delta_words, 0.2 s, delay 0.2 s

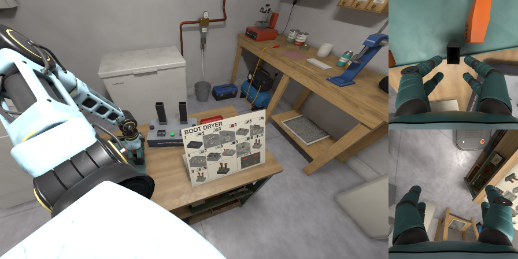R 414 292 -9, 0 100 0, -74 0 67, 112, tips 19 -66 131, 19 66 131, -19 66 131, -19 -66 131. L -280 605 385, -7 100 -1, -14 0 99, 38, tips 19 27 131, 19 -27 131, -19 -27 131, -19 28 131. Base. Head 42 48. Camera 706, 0 74 67, 100 0 0

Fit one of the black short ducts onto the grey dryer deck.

R right 0 tipaway 0 L down 11 away 1 open 1t500500500i500500500m500500500r500500499 B500500500
